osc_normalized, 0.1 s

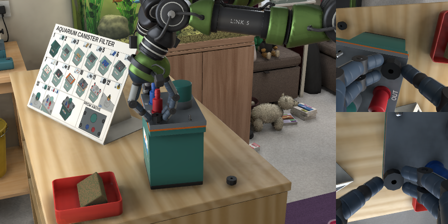R 728 -94 210, 3 14 -99, -27 95 13, 22, tips 0 -19 143, 12 20 146, -12 20 146. L 711 83 210, -11 -7 -99, 98 16 -12, 23, tips 0 20 144, 12 -19 146, -12 -21 146. Base. Camera 736 1124 672, -4 -91 -40, -100 6 -2

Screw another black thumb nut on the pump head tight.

[0.004, 0.003, 0.004, -0.001, -0.007, 0.268, 0.47, 0.000, 0.000, 0.000, 0.000, 0.000, 0.000, 0.000, 0.000, 0.000, -0.001, 0.000, 0.004, -0.003, -0.010, 0.285, 0.46, 0.000, 0.002, 0.006, 0.000, 0.000, 0.000, 0.000, 0.000, 0.000, 0.000, 0.000, 0.000]
